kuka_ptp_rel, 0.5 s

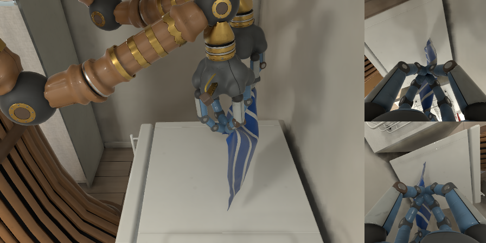R joints -9 15 -1 103 -3 -112 -106, 651 -157 323, 10 -3 -99, -43 90 -7, 0, tips 0 -13 174, 12 -1 174, 1 5 169, -12 1 173. L joints -10 26 -12 86 5 -105 -132, 716 25 318, 10 -3 -99, 90 43 8, 3, tips 0 13 175, 8 2 171, -1 -9 172, -12 -2 174. Torso joints 745. Camera 583 -698 768, -5 78 -62, 100 3 -5

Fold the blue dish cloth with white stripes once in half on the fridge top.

R: PTP_REL {A1 -4.64, A2 -12.75, A3 -4.81, A4 17.23, A5 -6.14, A6 0.76, A7 6.51}
L: PTP_REL {A1 3.30, A2 -16.86, A3 -0.91, A4 22.49, A5 -3.19, A6 0.83, A7 -2.26}
L: GRIP(0.0)
